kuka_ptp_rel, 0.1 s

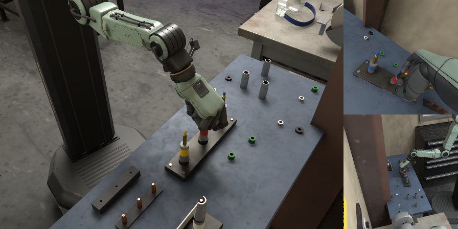R joints -7 8 93 5 -68 -4, 614 107 94, -7 3 -100, 98 21 -6, 11, tips 22 35 129, 24 76 131, 8 54 76, -14 51 68. Torso joints 835. Base. Camera 1077 -351 767, -57 43 -70, 60 80 0

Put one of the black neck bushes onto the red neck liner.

PTP_REL {A1 0.00, A2 0.01, A3 1.20, A4 -0.04, A5 -1.18, A6 0.10}
GRIP(16.2)
SET_thumb({thumb_x 0.0, thumb_y -3.1, thumb_z 0.5})
SET_index({index_x -0.5, index_y 3.9, index_z -0.5})
SET_middle({middle_x 0.0, middle_y 0.0, middle_z 1.2})
SET_ring({ring_x 0.0, ring_y -0.5, ring_z 1.5})
